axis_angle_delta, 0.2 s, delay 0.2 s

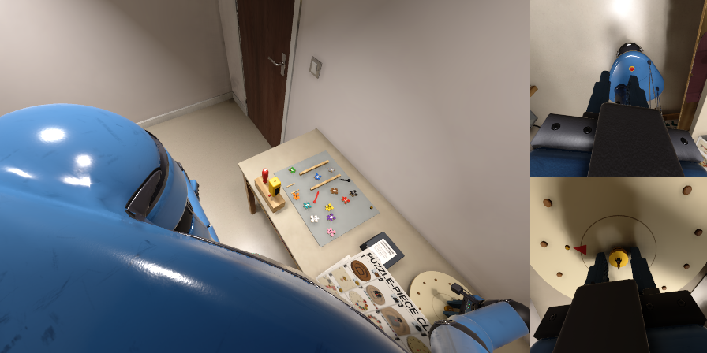R 407 -603 50, 0 -1 -100, -99 17 0, 34. L 219 471 196, 0 0 -100, 64 -77 0, 26. Base. Camera 89 35 938, 45 27 -85, 52 -86 0

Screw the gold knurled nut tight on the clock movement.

right position: 0.0 0.0 -0.1; rotation: 0.00 0.00 1.00 49.0
left position: 0.0 0.0 0.0
base: 0.0 0.0 0.0
